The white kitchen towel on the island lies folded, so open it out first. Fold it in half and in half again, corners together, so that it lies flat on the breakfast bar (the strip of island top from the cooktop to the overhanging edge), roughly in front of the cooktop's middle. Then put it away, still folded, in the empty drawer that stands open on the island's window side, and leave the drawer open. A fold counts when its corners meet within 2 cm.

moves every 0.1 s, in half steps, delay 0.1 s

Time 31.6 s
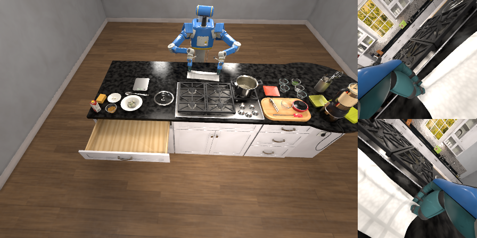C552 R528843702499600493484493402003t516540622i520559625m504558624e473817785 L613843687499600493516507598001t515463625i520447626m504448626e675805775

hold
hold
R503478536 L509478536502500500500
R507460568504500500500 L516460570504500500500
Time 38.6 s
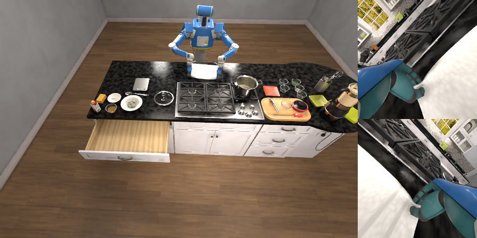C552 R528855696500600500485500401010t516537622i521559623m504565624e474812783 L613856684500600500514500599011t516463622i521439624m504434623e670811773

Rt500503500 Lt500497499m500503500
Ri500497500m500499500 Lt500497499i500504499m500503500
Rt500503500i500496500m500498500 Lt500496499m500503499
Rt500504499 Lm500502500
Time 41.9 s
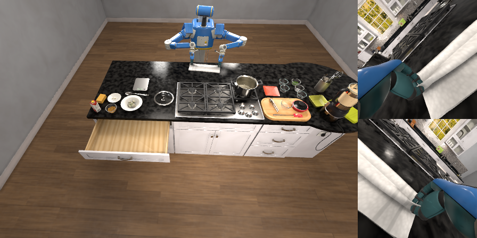C552 R538850747499600495485494401004t515539622i520558624m504559624e460811795 L623850734499600495515505599003t516460623i521442625m504443624e701803803

R502502516514502498500t500489502i501508501m500508501 L502502516512500498500t500511501i500492500m500491501
R500496514516500498500t500486502i501510501m500509501 L500496514514500498500t499514501i500489500m500489500
R503496524518500498500t500486501i501511500m500508500 L503494524518500498500t499515501i500488500m500490500
R505494540526500495500t500493500i500506500m500504500e502504498 L507494540526500495500t500508500i500494500m500495500
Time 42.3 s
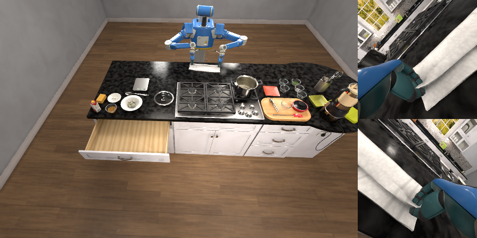C552 R538851751500600503485503401023t515528624i521566626m504566625e461811795 L624851738500600503515497599022t515471624i521434625m504434625e701801802

R505488546530500495500t500498500i500502500 L509488546530500495500t500503500
R501478542528500495500 L509476542528500495500
R491458524518500498500t500499500i500501500m500502500 L514458520520500498500i500499500m500499500
R476434497506500500500 L522434490506500500500
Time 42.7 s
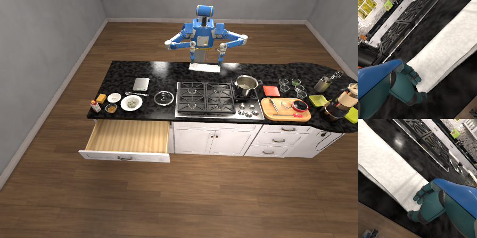C552 R539848759503598521485521403030t515524624i521569625m504569625e461810794 L626849746503598521515479597031t515476624i521430625m504431625e701797802

R457418475492500502500t500495500i500505500m500505500 L531418463492500500500t500504500i500496500m500495500
R443414463478500502500 L541414449478500502500
R449432469478500502500 L537432455478500502500
R470460483486500502500 L523460475486500502500
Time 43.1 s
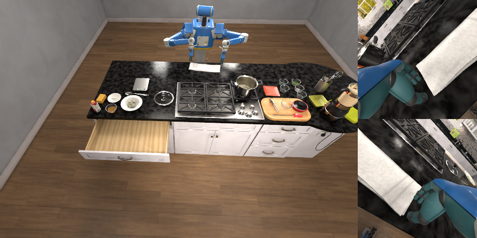C552 R531834754502599514485514402039t515520624i521574625m504574625e455800800 L632834739502599514515486598038t515479624i521427625m504426625e703790806

hold
hold
hold
hold
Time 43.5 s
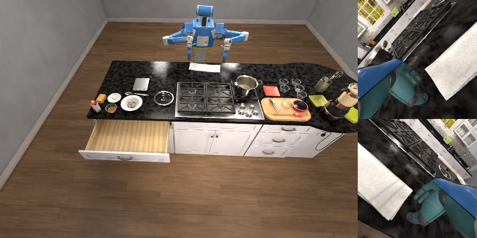C552 R529831752502599511485511402040t515519624i521574625m504574625e455799800 L634831736501599511515489598039t515480624i521426625m504426625e703790807

hold
R498498506 L498496504
L498496504
R498498504
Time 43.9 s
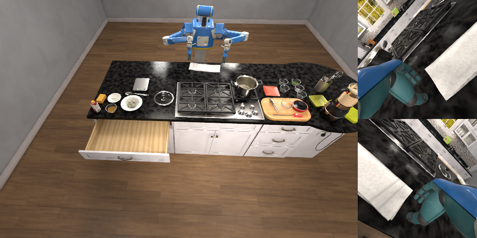C552 R528831753502599511485511402040t515519624i521574625m504574625e454799801 L634831737501599511515489598039t515480624i521426625m504426625e703790807

hold
hold
R480494496498498500500 L468498505498514500500t500502500i500498500m500499500
R462492489t500499500i500501500m500501500 L436500507498530500500t500503500i500497500m500498500
R448490485496498500500 L412500508498540500500
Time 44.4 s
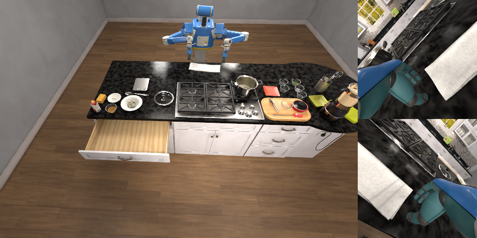C552 R526831752501599510485510402040t515519624i521575625m504574625e452798804 L631831737502599510520490597041t515481624i521425625m504425625e702791803

R446492483496496500500t500499500m500501500 L412498508500540502500t500502500i500498500m500498500
R448492485 L414498506500540502500
R450490485498498500500t500499500i500501500m500501500 L414500508500540502500t500502500i500498500m500498500
R450490485498498500500 L414500508498540502500e459518447
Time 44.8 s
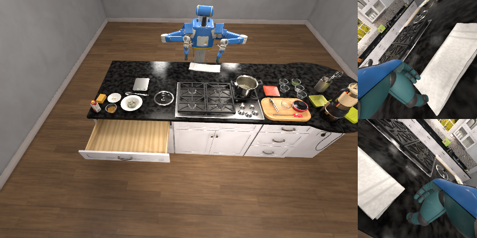C552 R516830749501600508487508401042t515519624i521575625m504575625e447795813 L614832738504600509546490588045t515483624i521423625m504423625e695796793

R450490483496496500500t500499500m500501500 L416500508498540502500t501503500i500498500m500498500
R450490485t500499500 L418498508498540502500m500498500
R450490487496498500500t500499500i500501500m500501500 L416500508498540502500t500503500i500498500m500498500
R450490485496498500500t500499500 L416500508498540502500
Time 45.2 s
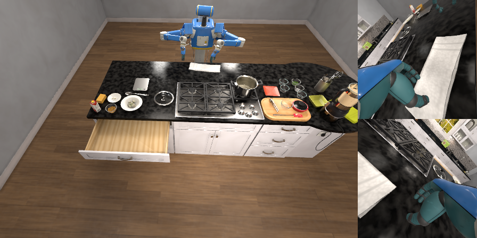C552 R506828745501600507489507401044t515518624i521576625m504576625e444791821 L597832739505600507568491573050t515486624i521421625m504420625e686800783

R450490485t500499500m500501500 L416500508498538502500t500502500i500498500m500498500
R450490485496498500500t500499500 L416498508498540502500
R452488485496496502500t500499500i500501500m500501500 L416498508500540502500t500502500i500498500m500498500
R452490485t500499500 L416500508500540502500m500498500
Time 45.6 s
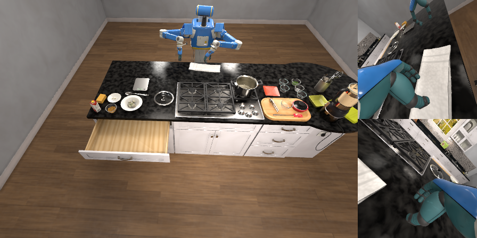C552 R496827742501600504491504401045t515517624i521577625m504577625e443787828 L581833740506600505585492552054t515488624i521419625m504419625e674803774

R450490483498498500500t500499500i500501500m500501500 L416500508498538502500t500502500i500497500m500498500
R450490485496498500500 L418500508498538502500i500498500m500498500
R452488485496496500500t500499500i500501500m500501500 L418498508498540502500t500502500i500498500m500498500
R452488485 L418498510498540502500
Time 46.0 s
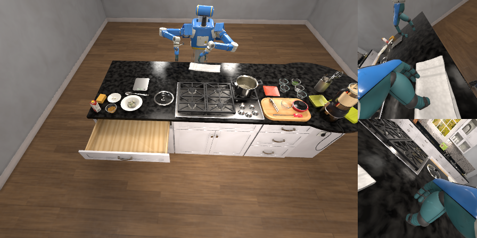C552 R486825738500600502493503400047t515516624i521578625m504578625e442784832 L564833741506600503596493528059t515490624i521416625m504416625e659804767

R452490485496498500500t500498500i500501500m500501500 L418500508498540502500t500503500i500498500m500498500
R452490485496498500500 L420500508498538502500
R456490487496498502500 L424500508498538502500
R472492493 L450498507498524502500
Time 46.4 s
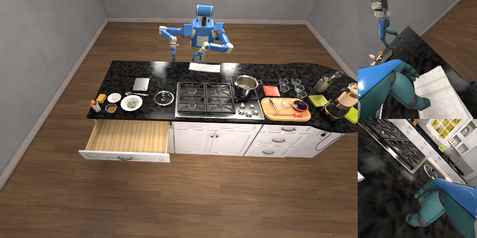C552 R476824735500600501495501400050t515514624i521579625m504579625e442783835 L548834742506600500600494501063t515492624i521414625m504414625e643805763

hold
L502496502
R506494502
hold
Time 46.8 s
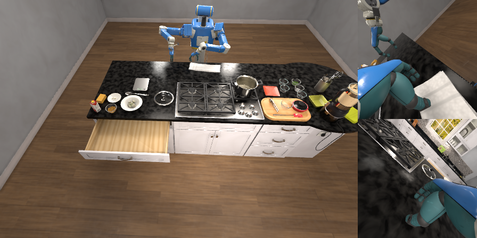C552 R474824734500600500495500400050t515514624i521579625m504579625e442782835 L543834743505600500600495494064t515493624i521414625m504414625e640805762

L502498502500500500500
hold
R502498502
R504498502 L502496502
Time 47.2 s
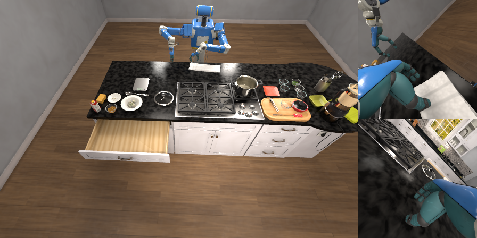C552 R474824734500600500495500400050t515514624i521579625m504579625e442783835 L543834743505600500600495494064t515493624i521414625m504414625e640805762

hold
R504496502
hold
hold
